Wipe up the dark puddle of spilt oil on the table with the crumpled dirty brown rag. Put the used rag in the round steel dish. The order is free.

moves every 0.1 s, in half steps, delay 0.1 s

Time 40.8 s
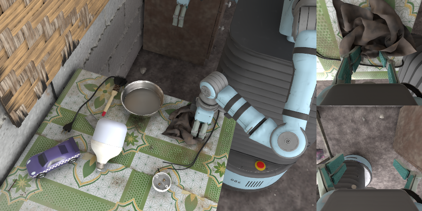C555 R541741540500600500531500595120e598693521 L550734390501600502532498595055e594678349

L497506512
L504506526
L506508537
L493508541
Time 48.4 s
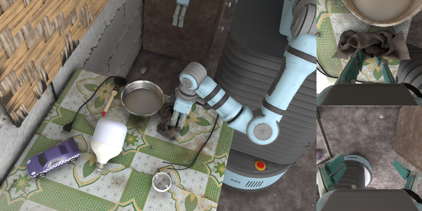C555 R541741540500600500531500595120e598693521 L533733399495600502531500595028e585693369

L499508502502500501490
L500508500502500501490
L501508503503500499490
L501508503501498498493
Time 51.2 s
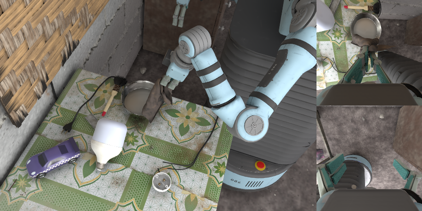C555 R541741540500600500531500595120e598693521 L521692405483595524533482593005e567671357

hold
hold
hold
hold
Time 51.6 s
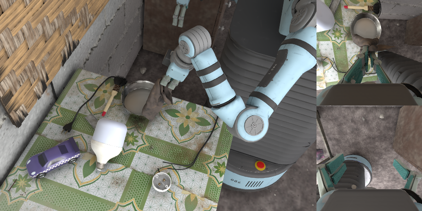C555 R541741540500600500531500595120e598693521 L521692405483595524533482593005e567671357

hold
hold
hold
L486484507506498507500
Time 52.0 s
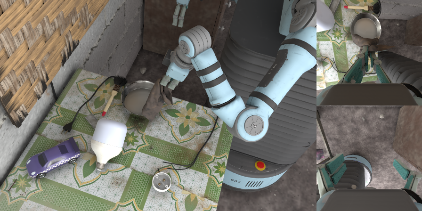C555 R541741540500600500531500595120e598693521 L521692405483595524533482593005e567671357

L467470516511498515500
L442476529509498519500
L424496539504496521500
L433536534498496514500
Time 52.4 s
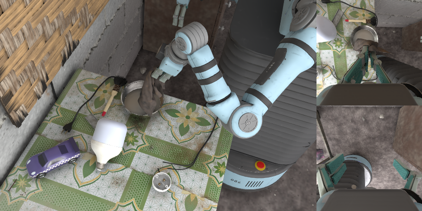C555 R541741539500600500531500595120e598693521 L512688409474592530534480592005e563672360

L456572522492496503500
L479594508487498494500
L492598499485498489500
L496590494483498488500
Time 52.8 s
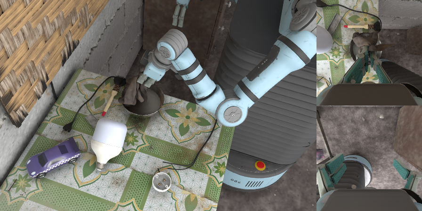C555 R541741540500600500531500595120e598693521 L503706413476594524532485593005e562686379

L495582491481500488500
L494576489481500488500
L495572487483500488500
L496558489484500491500
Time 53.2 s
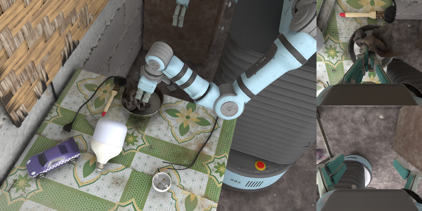C555 R541741540500600500531500595120e598693521 L501723411486598512532493595005e563690388

L497540492488500493500
L498520495493500497500
hold
hold
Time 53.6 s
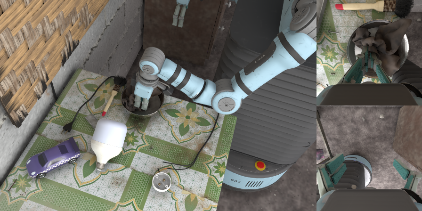C555 R541741540500600500531500595120e598693521 L501729410489599507532497595005e562691392

hold
hold
L500502500
L501502498
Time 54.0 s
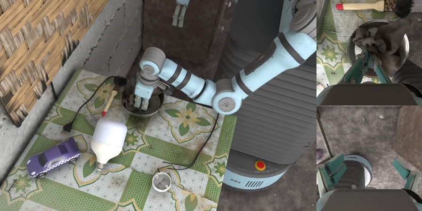C555 R541741540500600500531500595120e598693521 L501729410489599507532497595005e562691392

L503502493
L506502487
L507502483
L506502485
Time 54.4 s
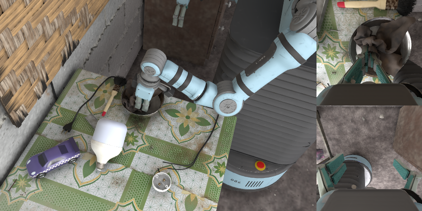C555 R541741540500600500531500595120e598693521 L502729408489599507532497595005e563691389

L504502491
hold
hold
hold
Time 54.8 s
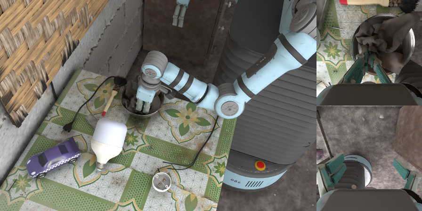C555 R541741540500600500531500595120e598693521 L502729407489599507532497595005e564691388

hold
L501502503498498499521
L503500508498498499531
L502492512500500500500
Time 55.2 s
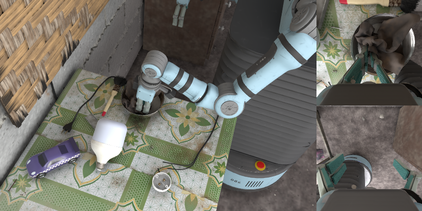C555 R541741540500600500531500595120e598693521 L503729407489599506531497595016e564691389

L501478513502502501531
L500450511509500508500
L501424509520500515512
L507414505519500517500
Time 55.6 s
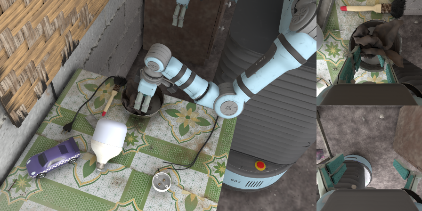C555 R541741540500600500531500595120e598693521 L503721410485598511531494595049e563690388

L514414502517500516515
L520412500513500514500
L520420498511500511500
L514454497507502505500
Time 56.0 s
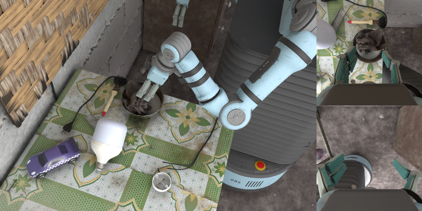C555 R541741540500600500531500595120e598693521 L506700410471593521532489594070e564683372

hold
L500498500
hold
hold
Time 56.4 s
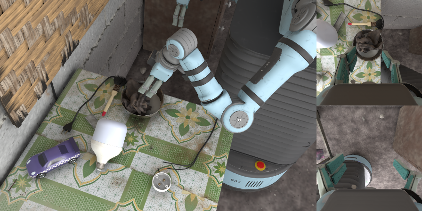C555 R541741540500600500531500595120e598693521 L507698410471593523533487594070e563682370

hold
hold
hold
hold
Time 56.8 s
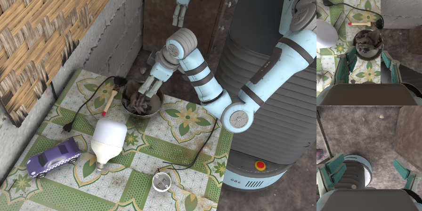C555 R541741540500600500531500595120e598693521 L507698410471593523533487594070e563681370

hold
hold
hold
hold
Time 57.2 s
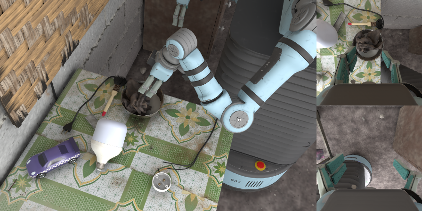C555 R541741540500600500531500595120e598693521 L507698410471593523533487594070e563681370

hold
hold
hold
hold
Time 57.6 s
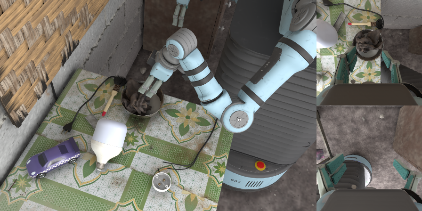C555 R541741540500600500531500595120e598693521 L507698410471593523533487594070e563681370

hold
hold
hold
hold
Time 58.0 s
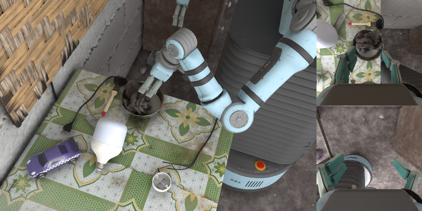C555 R541741540500600500531500595120e598693521 L507698410471593523533487594070e563681370

done
